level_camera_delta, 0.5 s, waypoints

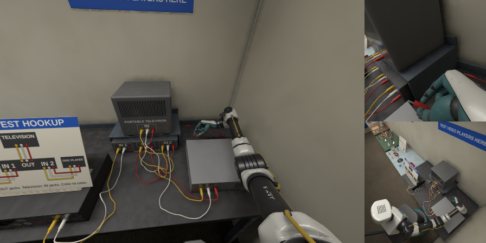R 100 506 569, -65 63 -42, -58 -5 82, 0, tips 15 37 124, 16 59 125, 7 44 64, -10 42 57, -21 41 52. Base. Head -21 32. Camera 629, 1 58 81, 100 -2 0

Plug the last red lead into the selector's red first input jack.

R504507415519476470500t501507498i501493498m500500500r500500500l500500500 B500500500
